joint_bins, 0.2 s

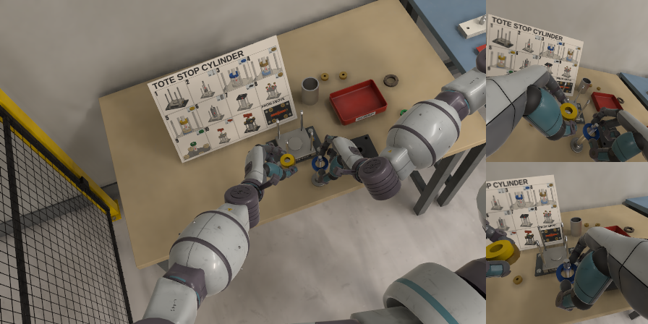R joints 94 30 -96 130 17 -99 148, 593 63 120, 35 45 -82, 79 -62 0, 25, tips 24 27 133, 25 89 135, 9 56 79. L joints -30 117 30 125 7 -5 144, 623 161 205, -6 -74 -67, -100 6 2, 22, tips 21 -27 153, 23 -84 154, 9 -56 79. Torso joints 452. Base. Camera 121 445 1350, 44 -14 -89, -52 -85 -12

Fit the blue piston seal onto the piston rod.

121 128 120 121 116 135 132 21 128 128 128 128 128 128 128 128 128 129 128 128 128 128 128 128 16 128 128 128 128 128 128 128 128 128 128 128 128 128
